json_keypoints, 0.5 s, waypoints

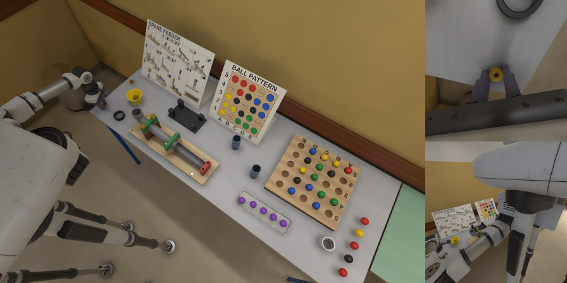R 634 319 775, 0 0 -100, -97 -26 0, 24. Base. Camera 176 -497 1770, 42 18 -89, 37 -93 -1
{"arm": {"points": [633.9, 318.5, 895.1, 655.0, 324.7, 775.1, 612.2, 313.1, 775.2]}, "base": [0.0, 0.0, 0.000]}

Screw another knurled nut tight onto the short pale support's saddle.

{"arm": {"points": [631.4, 310.3, 950.4, 640.7, 313.8, 830.4, 621.3, 307.6, 830.4]}}
